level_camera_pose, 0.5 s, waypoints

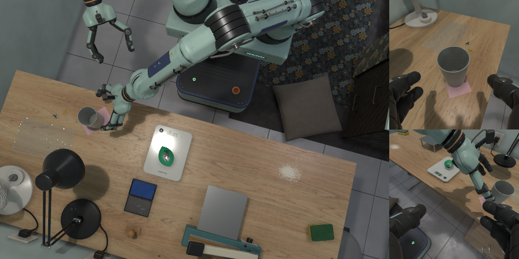R -298 1059 434, 25 67 -70, -94 0 -33, 99, tips 0 -62 177, 15 60 178, -15 60 178. L -360 1151 225, -70 69 -19, -26 0 96, 119, tips 0 71 177, 15 -70 178, -15 -69 178. Camera 1292, 1 99 13, 100 -1 0
R426765358525567430406500467099t500500500i500500500m500500500 L410788306430569481474500596119t500500500i500500500m500500500

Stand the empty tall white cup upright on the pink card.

R426765358524567430406500467099 L413784307430569481474500596120t500501500i500499500m500499500
